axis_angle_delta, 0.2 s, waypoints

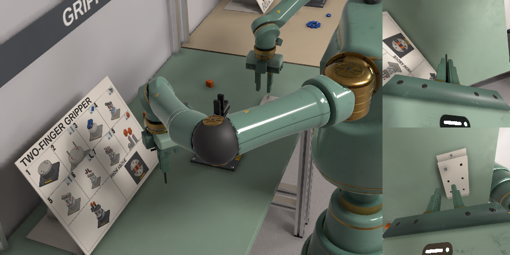R 377 -262 930, 0 1 -100, -100 -1 0, 26. L 463 306 1015, 0 0 -100, -73 68 0, 4. Base. Camera -87 1283 1923, 35 -74 -58, -92 -39 -6

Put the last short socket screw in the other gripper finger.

right position: -0.4 -2.6 -1.5; rotation: -0.95 0.02 -0.30 0.2
left position: 0.0 0.0 0.0; gripper: 0.0
base: 0.0 0.0 0.0
